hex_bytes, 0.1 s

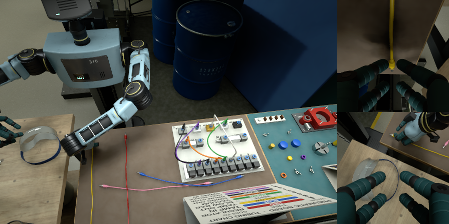R -542 648 348, 35 90 24, 56 0 -83, 19, tips 18 -17 131, 19 17 131, -19 17 131, -19 -17 131. L -356 874 432, -8 86 49, -99 0 -17, 10, tips 19 13 131, 19 -14 131, -19 -13 131, -19 13 131. Base. Camera 1786, 2 82 57, 100 -3 0

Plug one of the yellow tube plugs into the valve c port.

800800800800800800D568008008008008008008008008008008008007F17FD8507FD7FF7FAF5F8007DD7ED8008297E78008297E78007D77E7800800800
